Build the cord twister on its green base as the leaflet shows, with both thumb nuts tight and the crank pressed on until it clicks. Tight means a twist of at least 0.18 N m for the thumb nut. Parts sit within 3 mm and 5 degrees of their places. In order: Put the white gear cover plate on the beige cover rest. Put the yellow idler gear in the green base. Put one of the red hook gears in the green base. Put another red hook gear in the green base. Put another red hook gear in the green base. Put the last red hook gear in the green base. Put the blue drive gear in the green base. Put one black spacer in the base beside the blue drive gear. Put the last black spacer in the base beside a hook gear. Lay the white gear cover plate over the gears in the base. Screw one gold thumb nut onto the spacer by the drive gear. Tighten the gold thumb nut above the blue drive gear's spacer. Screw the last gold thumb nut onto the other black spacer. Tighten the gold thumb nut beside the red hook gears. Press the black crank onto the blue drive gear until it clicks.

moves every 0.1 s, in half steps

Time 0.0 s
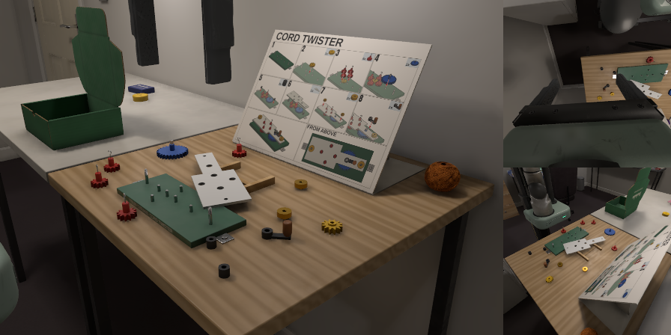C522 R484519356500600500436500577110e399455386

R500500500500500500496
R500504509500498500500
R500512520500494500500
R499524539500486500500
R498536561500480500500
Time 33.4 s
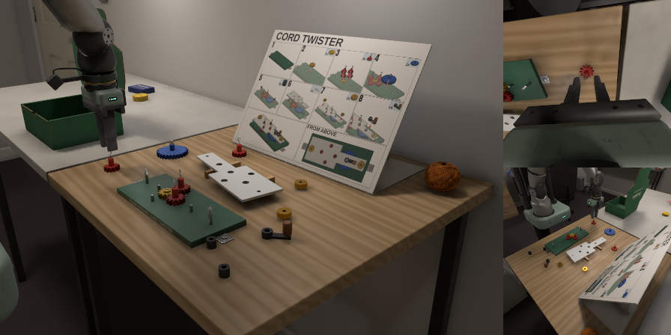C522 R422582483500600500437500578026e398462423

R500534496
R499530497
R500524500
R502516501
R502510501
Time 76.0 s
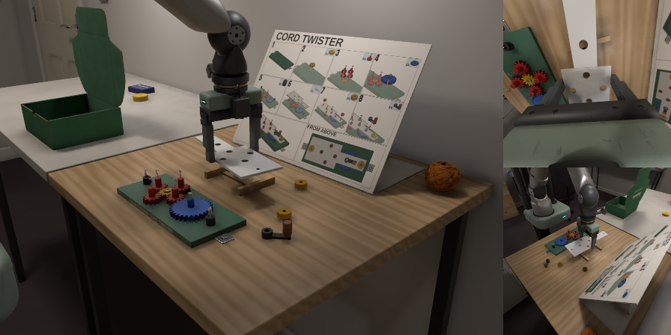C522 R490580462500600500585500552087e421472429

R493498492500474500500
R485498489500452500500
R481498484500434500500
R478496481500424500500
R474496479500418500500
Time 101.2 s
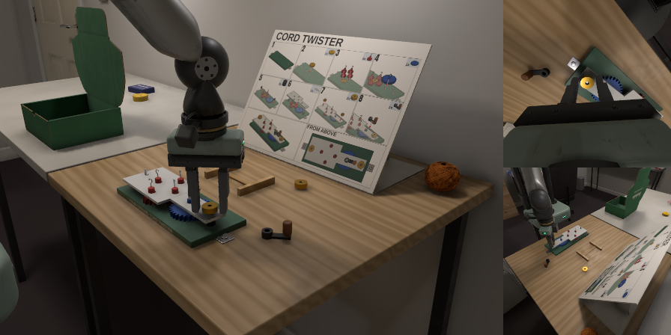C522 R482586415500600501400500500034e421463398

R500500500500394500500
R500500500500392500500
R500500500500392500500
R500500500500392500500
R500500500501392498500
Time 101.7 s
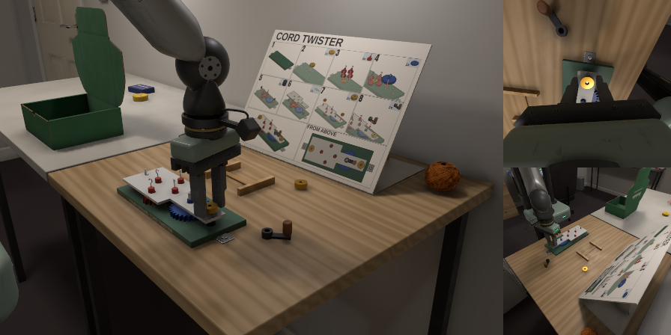C522 R482586415499600500441500419034e423463392

R500500500501418498500
R500500500500462500500
hold
hold
R500500500500502500466
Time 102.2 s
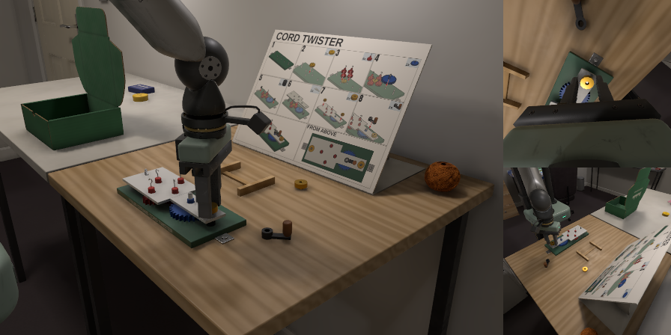C522 R482586415500600500475500403029e423463390

hold
R500500500500500500500
hold
R500500500500524500500
R500500500500568500500
R500500500500598500500
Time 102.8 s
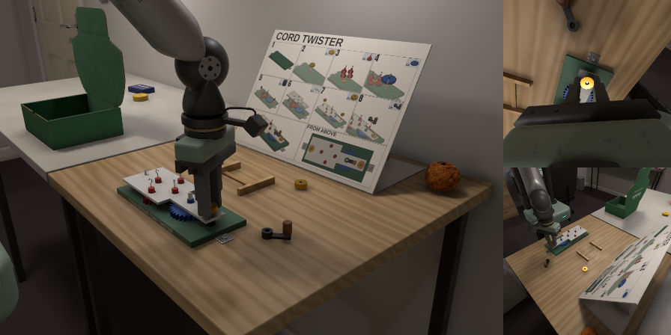C522 R482586415500600500452500412025e423463392

R500502500500608500500
R500502500500608500500
R500502500500608500500
R500502500500608500500
R500502500500608500500
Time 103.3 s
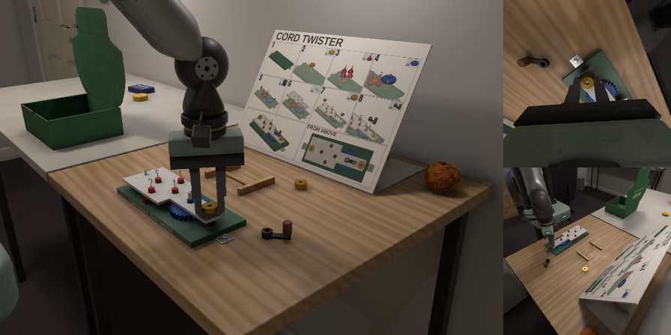C522 R482586415500600500401500487025e421463397

R500502500500608500500
R500502500500608500500
R500502500500608500500
R500502500500608500500
R500502500500606500500
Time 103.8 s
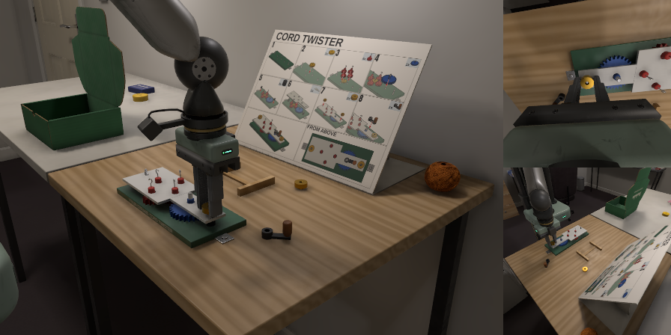C522 R482586415500600500447500585025e420463403

R502502501500606500500
R502502501500608500500
R502502501500608500500
R502502501500608500500
R502502501500608500500
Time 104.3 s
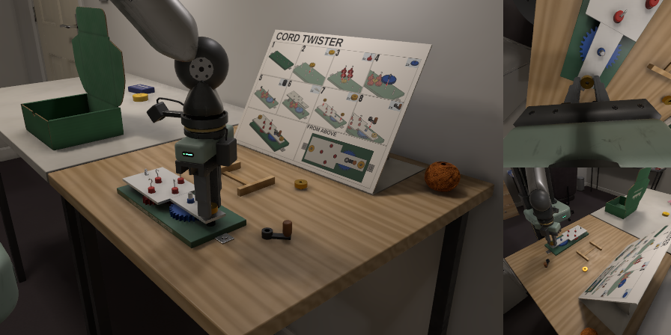C522 R482586415500600500546500589025e419463408

R502502501500608500500
R501502498500608500500
R501502498500608500500
R500502500500608500500
R500502500500608500500
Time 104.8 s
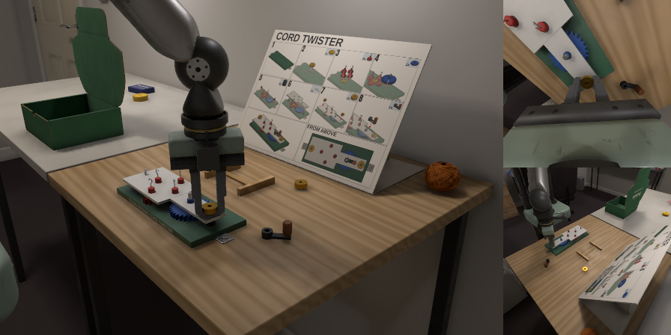C522 R482586415500600500600500505025e417465415

R500502500500608500500
R500502500500608500500
R500502500500608500500e493514543
R500502500499582502500
R500502500499538502500
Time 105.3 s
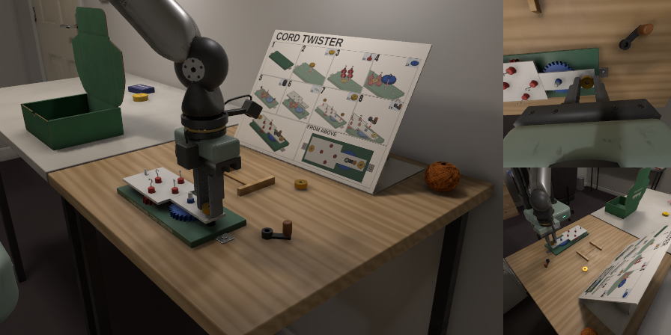C522 R482586415500600500565500424025e415467425

hold
R500502500500500500500
hold
R500502500500500500515
R500502500500500500509
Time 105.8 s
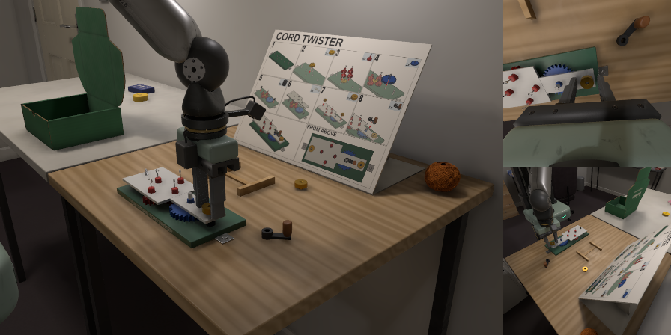C522 R482586415500600500557500418038e415468425

hold
hold
R500500500500474500500
R500500500500430500500
R500500500500402500500
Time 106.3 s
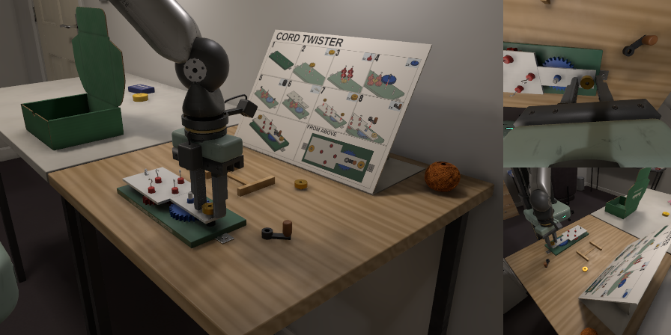C522 R482586415500600500582500443034e416467423

R500500500500392500500
R500498500500392500500
R500498500500392500500
R500500500500392500500
R500500500500392500500
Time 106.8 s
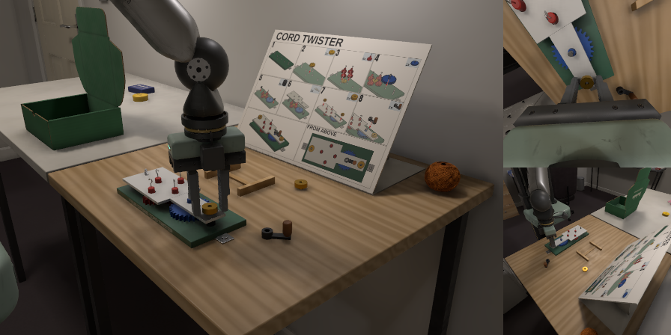C522 R482586415500600500591500542034e417464414

R500500500500392500500
R500500500500392500500
R498500499500394500500
R500500500500394500500
R500500500499392502500
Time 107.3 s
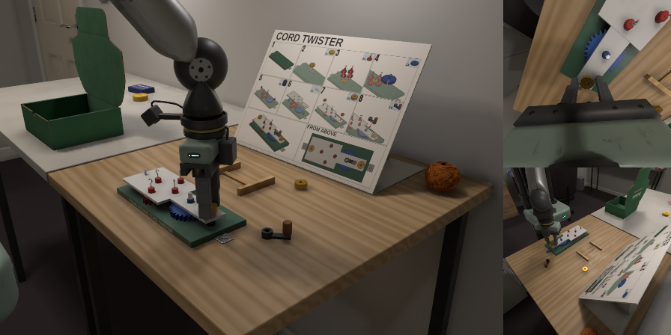C522 R482586415501600500520500598034e419463407

R500500500499392502500
R501500498500392500500
R501500498500392500500
R500500500500392500500
R500498500500392500500
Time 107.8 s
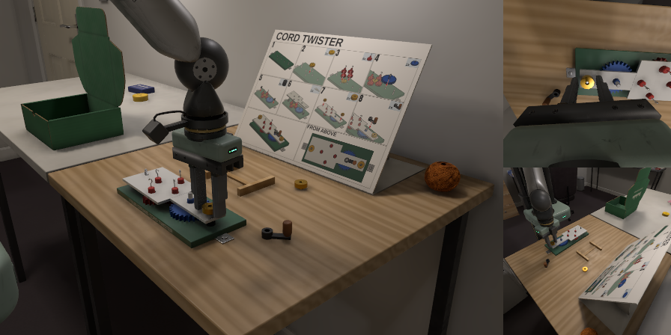C522 R482586415500600500419500558034e420463401

R500498500500392500500
R500500500500394500500
R500500500500394500500
R500500500500392500500
R500502500500392500500
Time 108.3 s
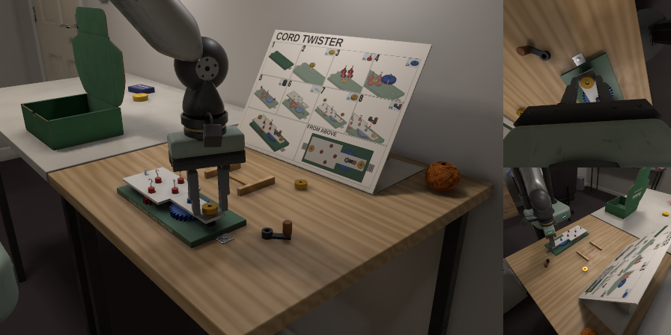C522 R482586415500600500405500469034e422463396

R500502500500392500500
R499500502500392500500
R500500500500392500500
R500500500500416500500
R500500500500462500500
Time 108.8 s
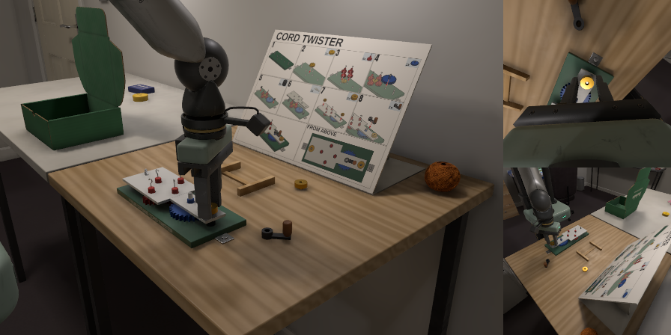C522 R482586415500600500474500403034e423463390

hold
hold
R500500500500500500466
hold
hold
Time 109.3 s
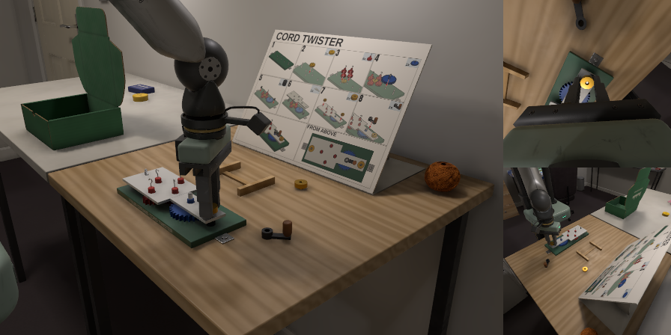C522 R482586415500600500475500403025e423463390

hold
R500500500500526500500
R500500500500570500500
R500500500500598500500
R500500500500606500500
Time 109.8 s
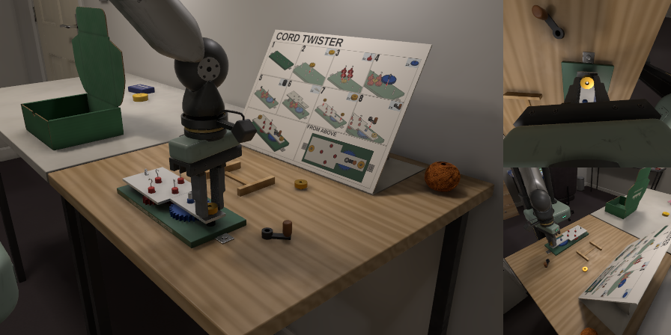C522 R482586415500600500428500431025e423463393

R500500500500608500500
R500500500500608500500
R500500500500608500500
R500500500500608500500
R500500500500608500500
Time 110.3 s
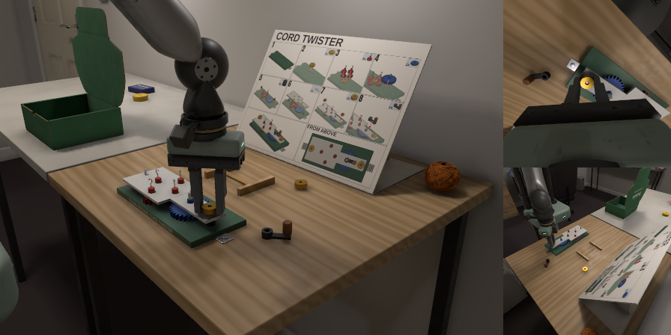C522 R482586415500600500404500527025e421463398

R500500500500608500500
R500500500500608500500
R500500500500608500500
R500502500500608500500
R500502500500608500500
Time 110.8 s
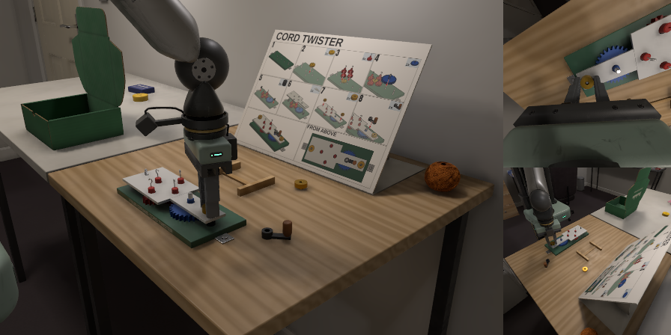C522 R482586415500600500475500597025e420463404

R500502500500608500500
R500502500500608500500
R500502500500608500500
R500502500500606500500
R500502500500608500500
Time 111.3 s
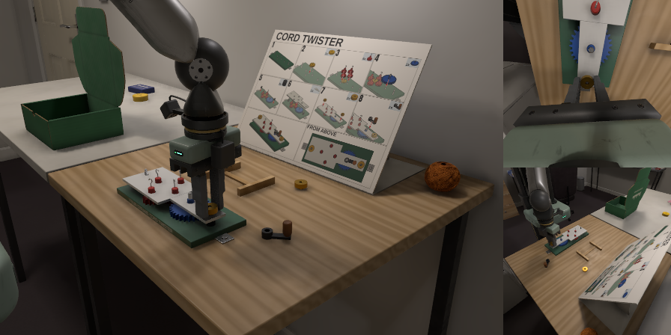C522 R482586415500600500571500570025e419464410

R500502500500608500500
R500500500500608500500
R500500500500608500500
R500500500500608500500
R500502500500608500500
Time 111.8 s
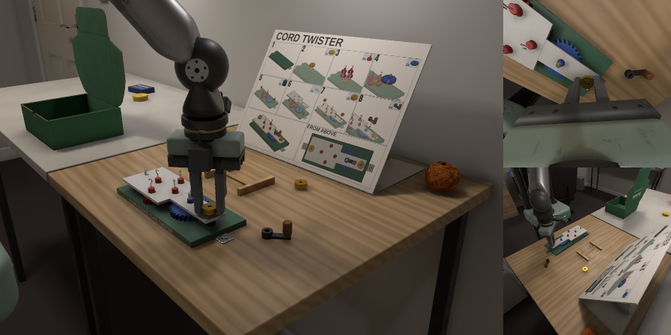C522 R482586415500600500597500474025e417465417

R500502500500608500500e492512540
R500502500500608500500
R500502500500582500500
R500500500500538500500
hold
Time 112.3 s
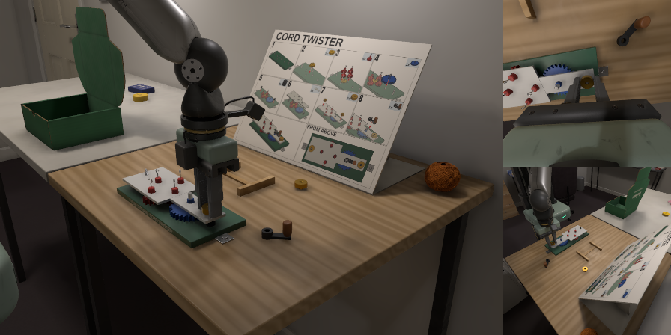C522 R482586415500600500558500418025e415468425

hold
R500500500499500502514
R500500500499500502510
hold
hold
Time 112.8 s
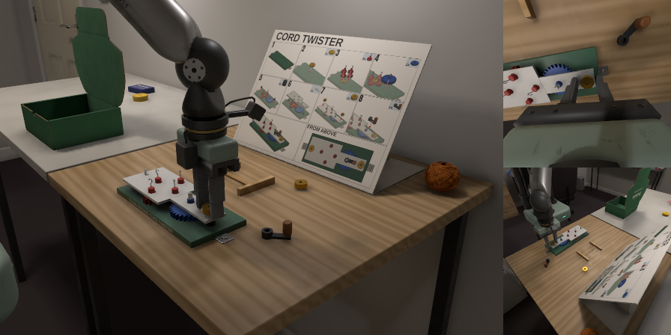C522 R482586415499600500558500418035e415468425

R500502500500492500500
R500500500500454500500
R500500500500412500500
R500500500501394498500
R500500500500394500500
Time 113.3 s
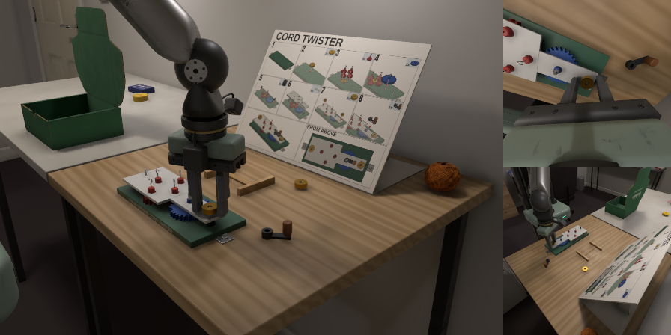C522 R482586415500600500596500471035e416466420

R500498500500394500500
R500500500500392500500
R500500500500392500500
R500500500500392500500
R500500500500392500500
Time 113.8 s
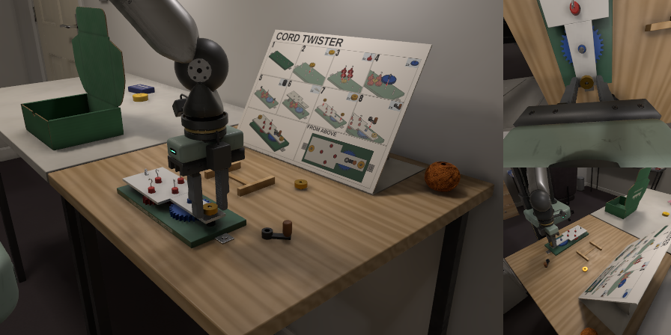C522 R482586415501600500580500560035e418464412

R498500499500392500500
R500500500499392502500
R500500500499394502500
R500500500500394500500
R500500500500392500500
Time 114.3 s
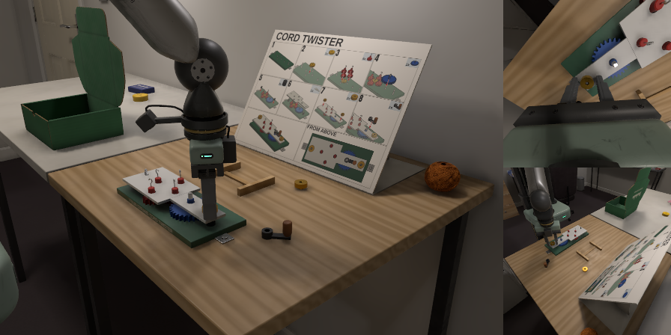C522 R482586415500600500478500598035e420463405

R500500500500392500500
R502500501500392500500
R500500500500392500500
R500500500500392500500
R500500500500394500500
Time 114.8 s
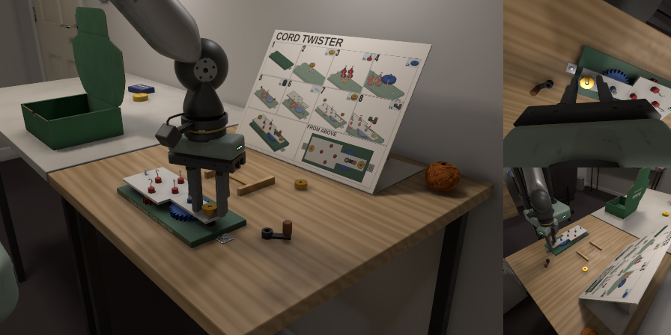C522 R482586415500600500405500530035e421463400

R501500498500392500500
R500500500500392500500
R500500500500392500500
R500500500500392500500
R500500500500394500500
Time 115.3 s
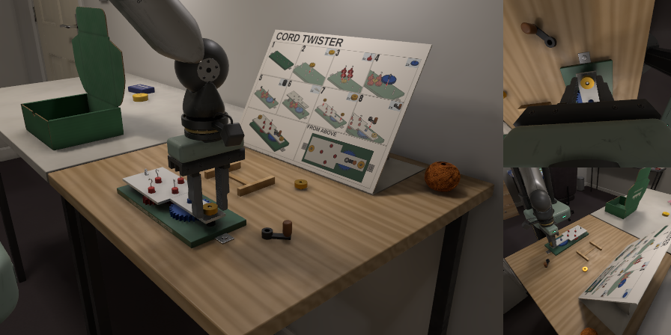C522 R482586415500600500426500433035e423463394

R500500500500394500500
R500500500500400500500
R500500500500438500500
hold
R500500500500498500500
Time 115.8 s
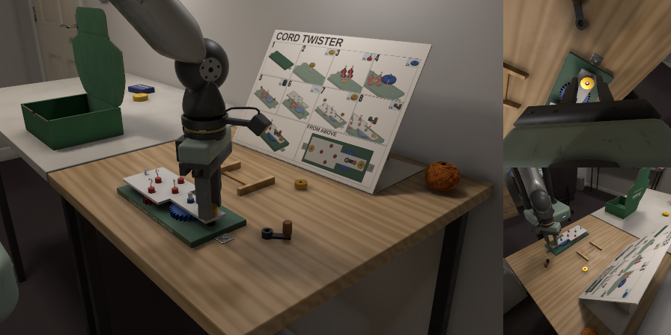C522 R482586415500600500475500403035e424463390

R500500500500500500465
hold
hold
hold
R500500500500508500500
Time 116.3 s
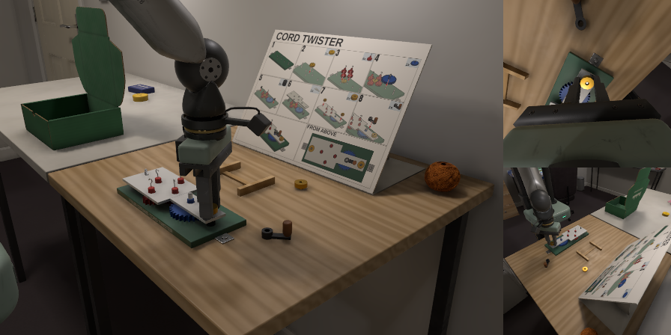C522 R482586415500600500474500403025e424463390

R500500500500546500500
R500500500500588500500
R500500500500604500500
R500500500500606500500
R500500500500608500500
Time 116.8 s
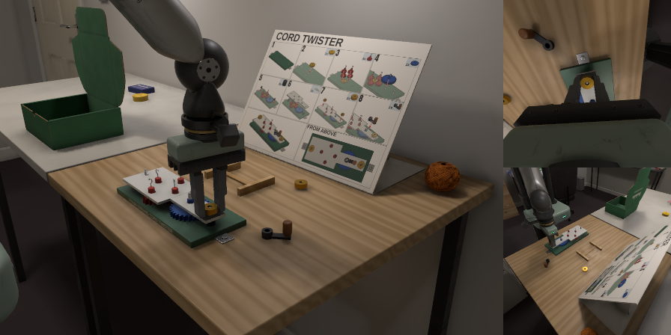C522 R482586415500600500410500456025e423463394

R499500502500608500500
R499500502500608500500
R499500502500608500500
R500500500500608500500
R502500501500608500500
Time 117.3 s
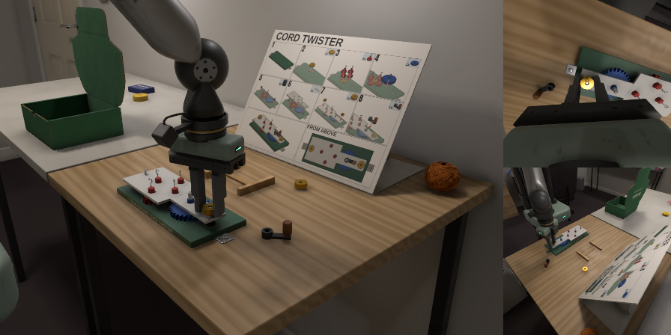C522 R482586415500600500417500556025e421463400

R502500501500608500500
R502500501500608500500
R502500501500608500500
R502500501500606500500
R502500501500606500500
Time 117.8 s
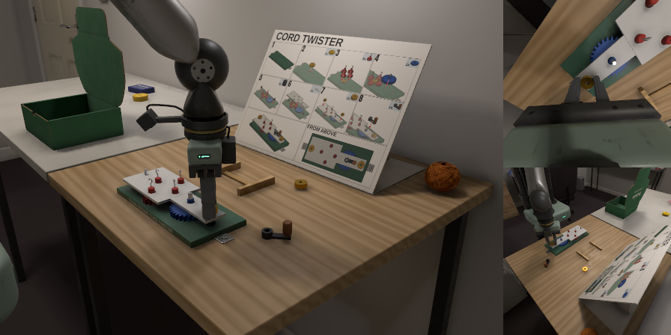C522 R482586415500600500506500600025e420463405

R502500501500608500500
R502500501500608500500
R502500501500608500500
R501500498500608500500
R501500498500608500500
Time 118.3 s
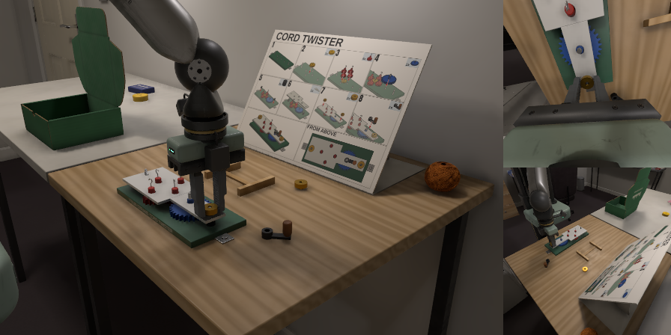C522 R482586415500600500589500546025e418464412

R501500498500608500500
R500500500500606500500
R500500500500596500500e494508537
R500500500500584500500
R500500500499570502500
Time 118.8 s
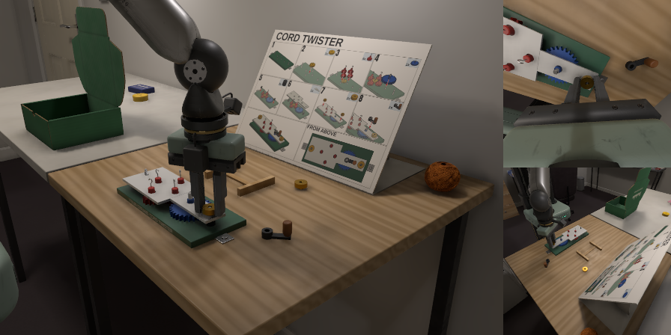C522 R482586415500600500591500457025e416466420

R500500500499556502500
R500500500500532500500
hold
hold
R500500500500500500515
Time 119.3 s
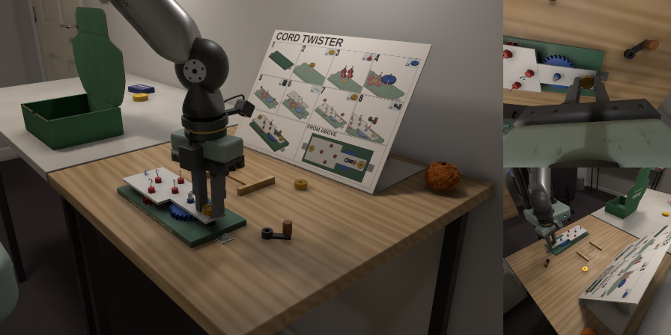C522 R482586415500600500580500440025e416467423

R500500500500500500510
hold
hold
R500500500500492500500
R500500500500456500500
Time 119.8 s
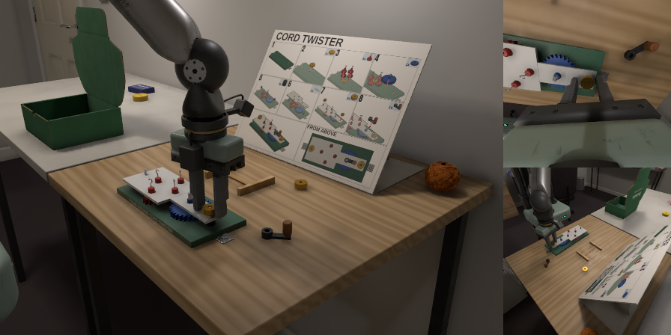C522 R482586415500600500582500442035e416467422

R501500498500418500500
R501500498500402500500
R500500500500398500500
R499500502500398500500
R500498500500398500500
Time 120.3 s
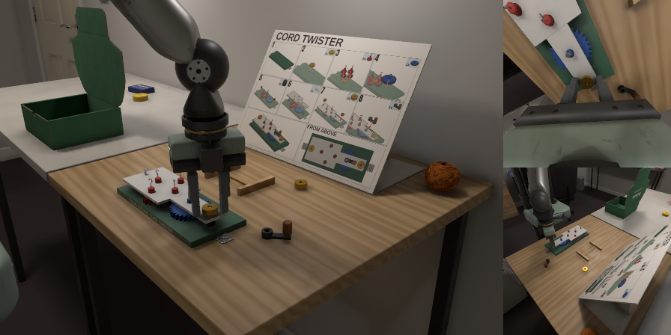C522 R482586415500600500593500537035e418465415

R500500500500398500500
R500500500500400500500
R500500500500400500500
R500500500500398500500
R500500500500398500500
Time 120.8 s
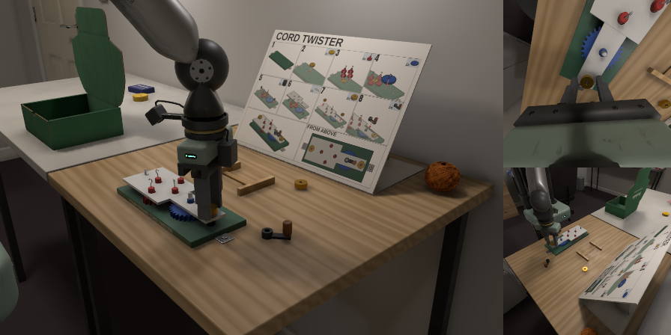C522 R482586415501600500521500598035e419463408

R498500499500398500500
R498500499500398500500
R500500500500400500500
R500500500500400500500
R500498500500398500500
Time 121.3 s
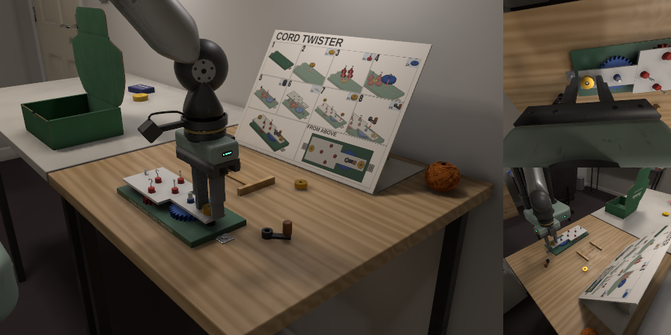C522 R482586415500600500431500572035e421463402

R500498500500398500500
R500500500500400500500
R500500500500400500500
R500500500500398500500
R500500500500398500500
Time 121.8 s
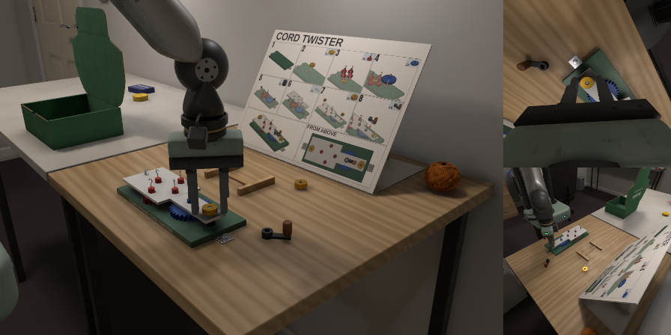C522 R482586415500600501400500492035e422463397

R500500500500398500500
R500500500500400500500
R500500500500400500500
R500500500500398500500
R500500500500406500500
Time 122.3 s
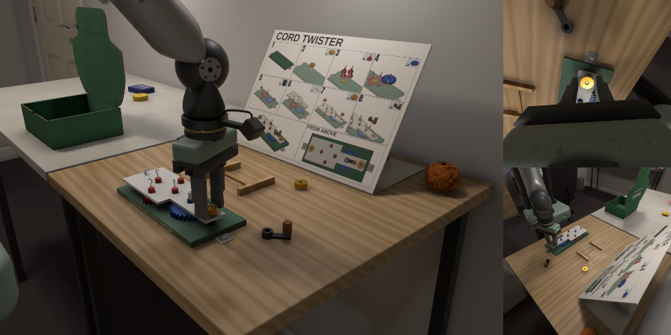C522 R482586415499600500451500413035e424463391

R500500500500442500500
hold
hold
R500500500500500500465
hold
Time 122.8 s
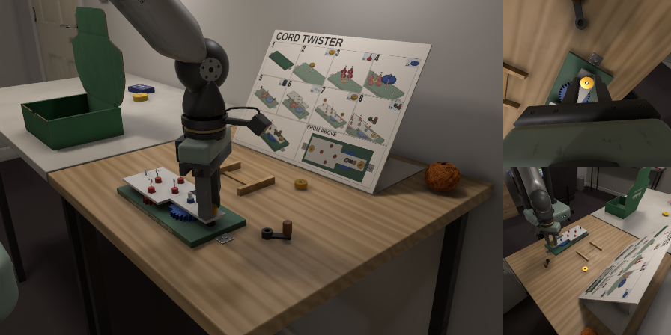C522 R482586415499600500475500403025e424463390

hold
hold
R500500500500508500500
R500502500500548500500
R500502500500588500500
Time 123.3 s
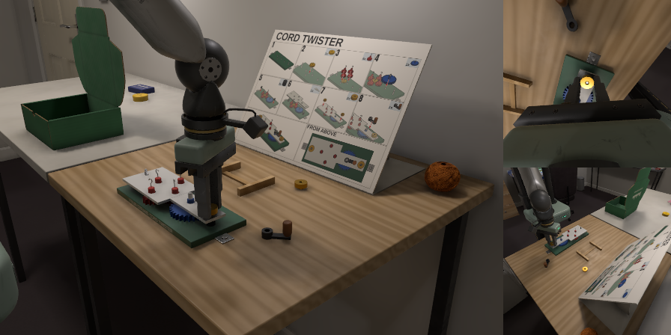C522 R482586415499600500452500412025e424463391

R500502500500604500500
R500502500500608500500
R500502500500610500500
R500502500500610500500
R500502500500610500500
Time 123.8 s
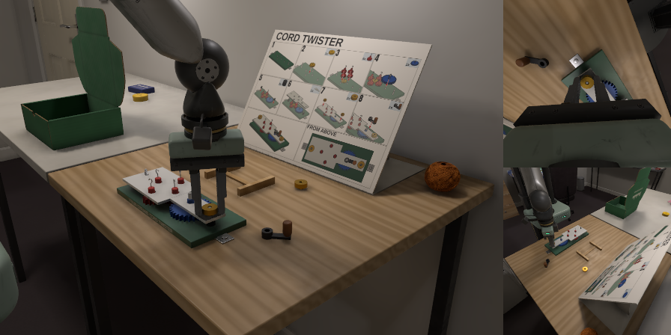C522 R482586415500600501400500496025e422463396

R500502500500608500500
R500500500500610500500
R500500500500610500500
R500500500500610500500
R501500498499608502500
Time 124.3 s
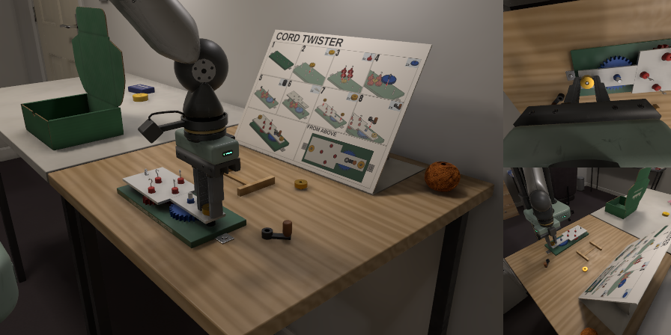C522 R482586415500600501446500584025e421463402

R500500500499610502500
R500500500500610500500
R500500500500610500500
R500500500500608500500
R501500498500610500500
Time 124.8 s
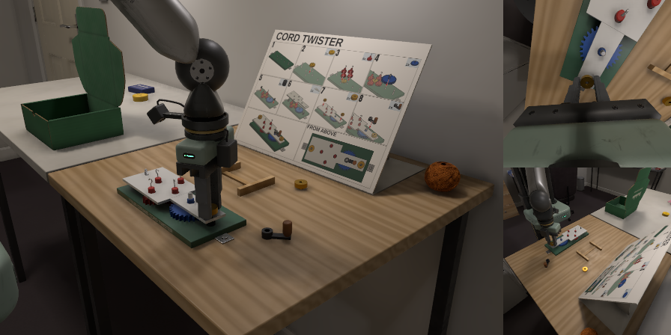C522 R482586415500600500535500594025e419463408

R500500500500610500500
R500500500500608500500
R500500500500608500500
R500500500500610500500
R500502500500608500500
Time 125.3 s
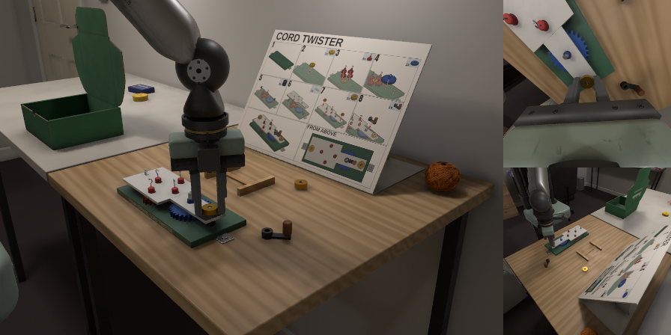C522 R482586415500600500600500506025e418465415

R500502500498598499500
R500502500500586500500
R500500500500572500500
R500500500500558500500
R502500501500534500500
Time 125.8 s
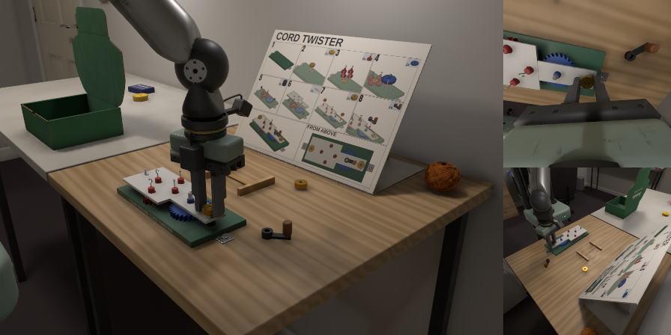C522 R482586415500600500583500444025e416466421

hold
R500500500
hold
R500500500500504500500
R500500500498526499500
R500500500500548500500
